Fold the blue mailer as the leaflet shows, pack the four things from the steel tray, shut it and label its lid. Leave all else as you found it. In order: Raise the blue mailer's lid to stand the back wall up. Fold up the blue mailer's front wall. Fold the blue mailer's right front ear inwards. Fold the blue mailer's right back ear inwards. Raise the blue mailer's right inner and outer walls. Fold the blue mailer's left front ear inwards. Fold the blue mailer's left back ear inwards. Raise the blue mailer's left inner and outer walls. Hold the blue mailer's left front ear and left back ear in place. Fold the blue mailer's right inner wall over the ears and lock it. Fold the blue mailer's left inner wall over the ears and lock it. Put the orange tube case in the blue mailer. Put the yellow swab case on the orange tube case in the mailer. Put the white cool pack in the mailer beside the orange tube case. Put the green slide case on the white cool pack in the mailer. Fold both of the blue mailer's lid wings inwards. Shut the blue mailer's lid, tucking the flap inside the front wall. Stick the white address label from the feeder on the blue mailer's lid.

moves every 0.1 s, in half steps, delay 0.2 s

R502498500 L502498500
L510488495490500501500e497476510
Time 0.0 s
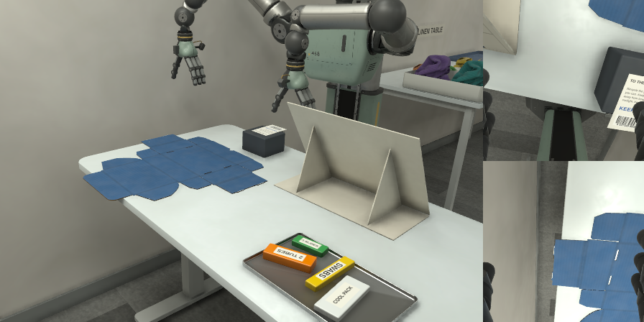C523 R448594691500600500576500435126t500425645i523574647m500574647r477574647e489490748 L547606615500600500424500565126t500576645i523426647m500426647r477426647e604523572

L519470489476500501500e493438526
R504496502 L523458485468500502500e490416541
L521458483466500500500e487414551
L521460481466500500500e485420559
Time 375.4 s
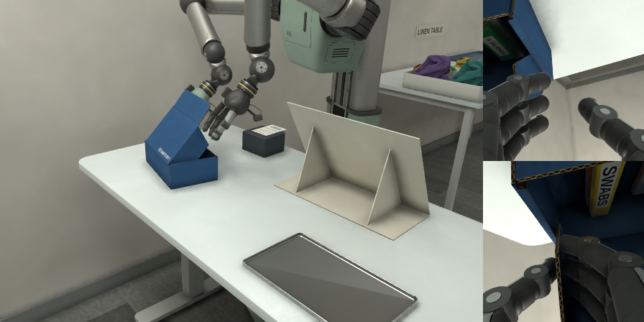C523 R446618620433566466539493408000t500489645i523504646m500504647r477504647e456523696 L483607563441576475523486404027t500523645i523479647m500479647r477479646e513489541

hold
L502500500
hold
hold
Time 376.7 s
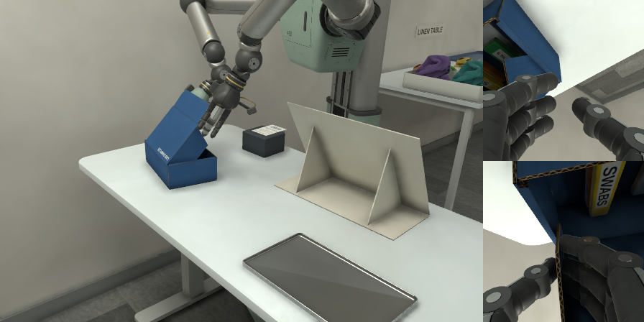C523 R446618620433566466539493408000t500490645i523504646m500504647r477504647e456522696 L478602557451587493490486401013t500517645i523487647m500486647r477485646e540491511

L470486502495530484500t500495500i500506500m500505500r500504500e490514499
R500498500 L468486502495530484500t500495500m500505500r500504500e482514503
L468488504493530484500t500495500m500504500r500504500e475516511
L465496510493530482500t500496500r500504500
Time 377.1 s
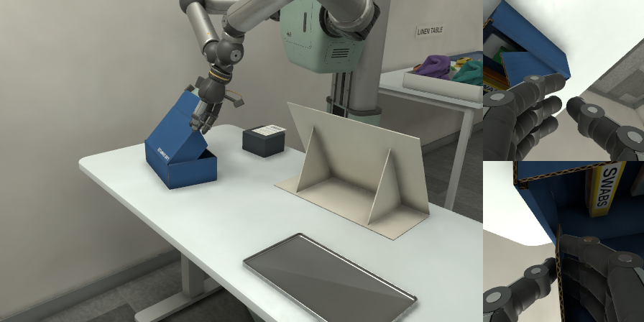C523 R446618620433566466539493408000t500490645i523504646m500504647r477504647e456522695 L471600558462592499465485407002t500511645i523493647m500492647r477489646e540494509

L461506520495528482500i500501500r500505500
L454514531495528484500t500495498i500503499m500505498r500502499
L452520537493530484500t500487494i500507497m500510496r500505498
L448524541493530484500t500479489i500511495m500514494r500509496
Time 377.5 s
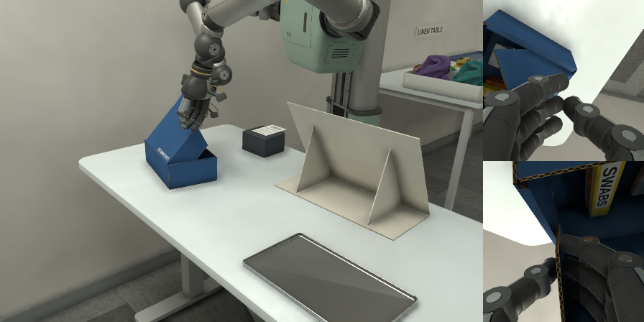C523 R446618620433566466539493408000t500490645i523504646m500504647r477504647e456522695 L463599560474597503444488418000t500508645i523495647m500493648r477494646e532496515

L448526541495530484500t500477486i500511494m500516492r500510495
L450526539495528484500t500482489i500506497m500514493r500506497
L454526537493526484500t500489494i500499500m500513494r500499500
L462526534495520490500t500488493i500498501m500515494r500499501
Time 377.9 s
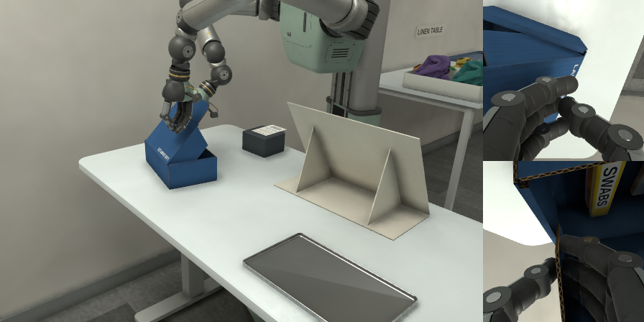C523 R446618620433566466539493408000t500490645i523504646m500504647r477504647e456522695 L452605568488599503425493434000t500503643i523505643m500491648r477502643e517499529

L468528532498512496500t500486492i500499500m500517493
L473528526498508498500r500501500
L473524524498506498500t500487492m500516493
L471524524498506498500t500488493i500500501m500516494e475542550
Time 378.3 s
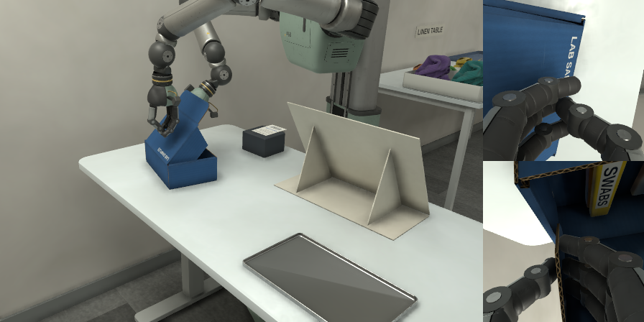C523 R446618620433566466539493408000t500490645i523504646m500504647r477505647e456522695 L443611576497600501416498446000t500502643i523505642m500490648r477502643e506504545

L471526526500506496500
L479522523500504498500i500499501r500499500
L489518517t500491495i500498501m500514495r500498501
L501516512
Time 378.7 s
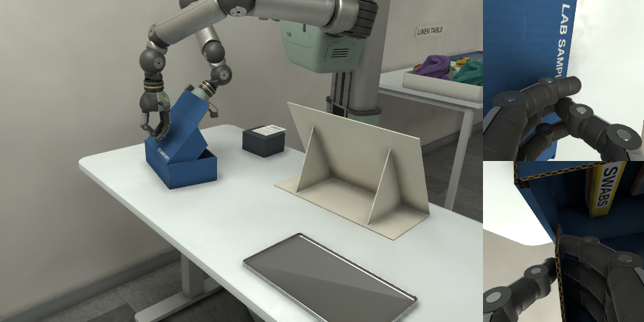C523 R446618620433566466539493408000t500490645i523504646m500504647r477505647e456522695 L436617581500600500413500451000t500501643i523505642m500490648r477503643e500512556

L507516510500500500500t500490494i500499500m500515494
L506510506m500514494
L504502502t500490494
Lm500515494
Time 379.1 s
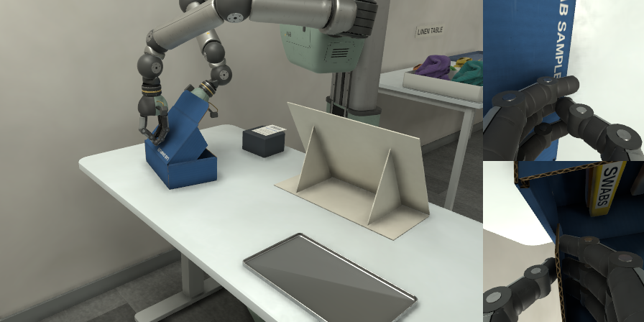C523 R446618620433566466539493408000t500490645i523504646m500504647r477505647e456522695 L435621584500600500413500452000t500501643i523504643m500490649r477502643e499516560

Lt500489494r500501500
Li500501500
hold
Lt500490494i500499500m500514494r500499500
Lt500492495i500498501m500513495
Lt500491495
Lt500488494i500501500m500515494r500501500
Lt500487493i500502499m500516494r500502499
Lt500488493m500515494r500501499
Lt500493496i500499501m500513495r500498501
Li500498501
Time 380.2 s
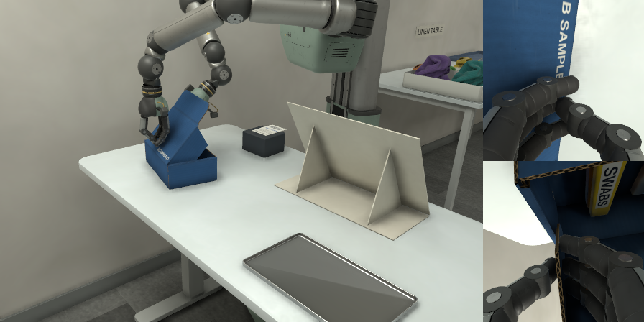C523 R446618620433566466539493408000t500490645i523504646m500504647r477505647e456522695 L435622585500600500413500452000t500501643i523504643m500490649r477503643e499516560

Lt500492496r500498501
Lt500492496
hold
Lt500491495
hold
hold
Li500501500r500501500
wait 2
Lt500493496i500499500r500499500
Lm500512495
hold
Lt500491495i500500499m500513495r500501500
Lt500489494i500502499m500514494r500502499
Lt500488493m500515494
hold
Lt500490494i500500501m500514494
Li500499500
L504500500
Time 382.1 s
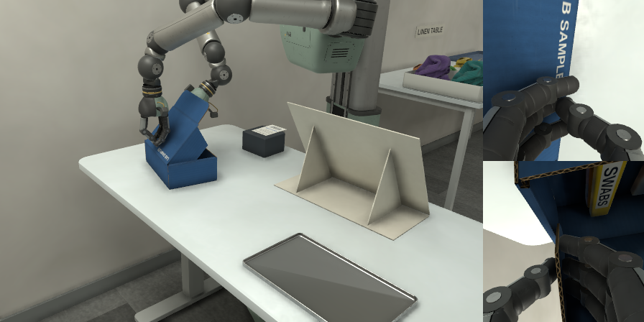C523 R446618620433566466539493408000t500490645i523504646m500504647r477505647e456522695 L435622585500600500413500452000t500501643i523504643m500490649r477502643e499516560

L504502500r500500501
R502498500500500500500 L502498500t500489494i500501500m500515494r500501500
Lt500488494
Lt500490494i500501500m500514494r500500499
Lt500493496i500499501m500513495r500498501
Lt500494497i500498501m500512495r500497501
Lt500492496m500513495r500498501
Lt500492496i500499500
hold
Lt500491495r500501500
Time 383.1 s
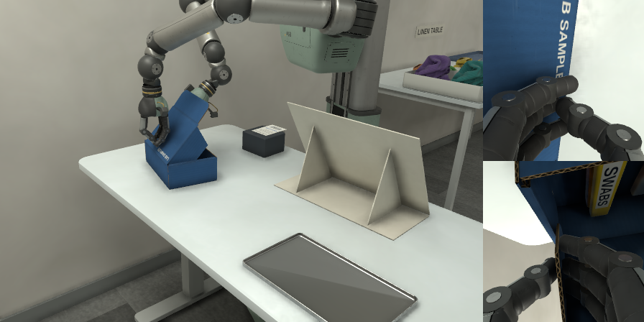C523 R446618620433566466540493408000t500490645i523504646m500504647r477505647e456522696 L435622585500600500413500452000t500502643i523503644m500490649r477501644e499516560

Li500501500m500514495
hold
Li500501500m500513495
Lt500494497i500498500m500512495r500498500
Lt500495498i500498501m500511496r500498501
Lt500494497m500512495
Lt500492496i500501500m500513495r500501500
Lt500494497i500499500m500511495r500499500
Lt500495497
hold
Lt500491496i500501500m500513495r500501500
Lt500488493i500503498m500514494r500504498
hold
Lt500493496i500501500m500512495r500501500
Lt500490494i500501500m500514494r500501500
hold
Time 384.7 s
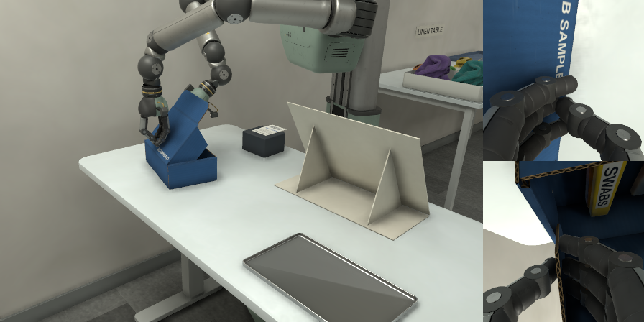C523 R446618620433566466540493408000t500490645i523504646m500504647r477505647e456522696 L435622585500600500413500452000t500501643i523503643m500490649r477501643e499516560

Lt500492496i500499500m500513495r500499500
hold
Li500499500r500499500
Lt500491495m500514494
Lt500490495i500501500r500501500
Lt500490494m500515494
hold
Lt500493496i500499500m500513494r500499500
Lm500513495
hold
Lt500489494i500501499m500515493r500501499
Lt500488493i500502499m500516493r500502499
Li500503499
hold
Lt500489494i500501500
Lt500491495i500499501m500515494
Lr500499501
Lt500492495m500514494
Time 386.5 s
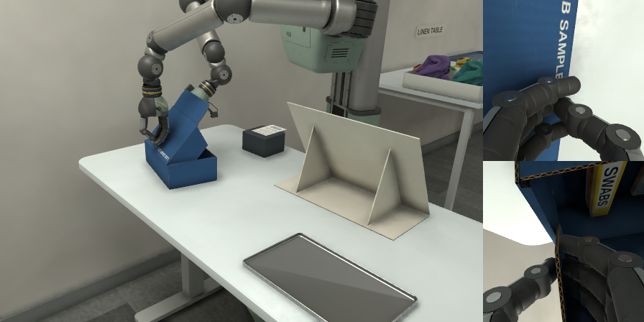C523 R446618620433566466540493408000t500490645i523504646m500504647r477505647e456522696 L435622585500600500413500452000t500500642i523504643m500490649r477502643e499516560

Lt500493496i500499500
Li500498501m500513495r500499501
Lt500492496i500499500m500514494r500499500
Lr500500499
Lr500500499
Rt500513494i500494497m500493496r500492496 Lt500490495i500501500m500515494r500501500
Rt500501500i500499500m500499500r500499500 Lt500489494r500501500
R502498502t500499500i500501500m500501500r500501500 Lt500490494
R500498502 Lt500494497i500499501m500513495r500499501
R504496502t500500499i500502500m500501500 Lt500495497i500498501r500498501
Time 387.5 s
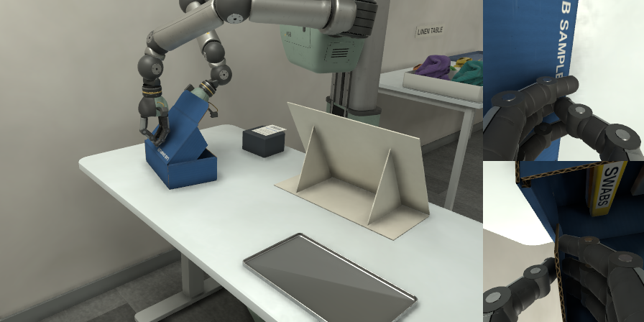C523 R446618620433566466540493408000t500488645i523504646m500505647r477506647e456522696 L435622585500600500413500452000t500500642i523504643m500490649r477502643e499516560

R512488503t500500499i500502500m500501500r500500499
R520482507t500497499i500505500m500504500r500503499 Lt500496498i500498501m500512496r500498501
R523480509t500492499i500510500m500510499r500510498 Lt500494497i500499500m500513495r500499500
R523480511t500487500i500513501m500513500r500515499
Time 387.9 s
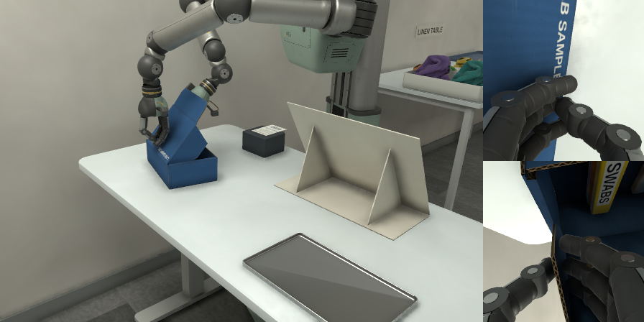C523 R447617621433566466539493408002t500487645i523506646m500506647r477508647e456522697 L435622585500600500413500452000t500501643i523502644m500490649r477501644e499516560

R523478513t500490500i500512500m500512500r500512500 L504500498t500494497m500512495
R519478517t500495500r500506500 Lt500493496i500501500r500501500
R513482521500502502500t500500501i500504500r500501501 Lt500492495i500501499m500513494
R506486528500504506500t500501500
